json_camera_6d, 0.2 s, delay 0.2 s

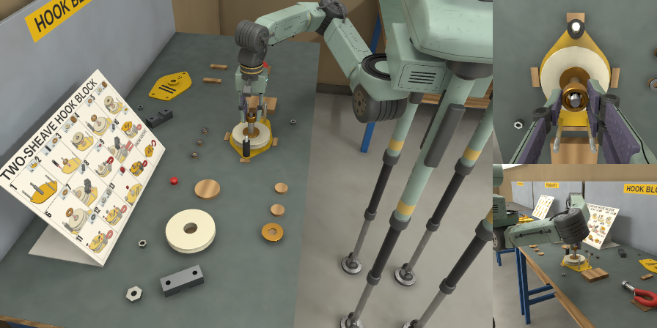R 15 -150 1130, 1 73 68, -98 -12 13, 30. Base. Camera 1603, 0 -73 -68
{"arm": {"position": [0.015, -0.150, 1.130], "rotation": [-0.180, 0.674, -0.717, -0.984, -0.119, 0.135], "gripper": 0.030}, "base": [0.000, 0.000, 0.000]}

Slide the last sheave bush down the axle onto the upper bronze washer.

{"arm": {"position": [0.015, -0.144, 1.135], "rotation": [-0.179, 0.673, -0.717, -0.984, -0.120, 0.133], "gripper": 0.016}, "base": [0.000, 0.000, 0.000]}
